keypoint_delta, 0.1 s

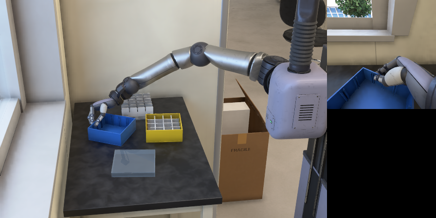R -260 803 1505, -21 67 -71, -96 -1 27, 0, tips 14 34 104, 18 43 106, 3 43 104, -10 42 103. Base. Camera 845, 0 44 90, 100 0 0

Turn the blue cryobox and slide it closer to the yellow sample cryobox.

R495499475542500497531500489t502529484i498482491m501494497r500495497 B500500500
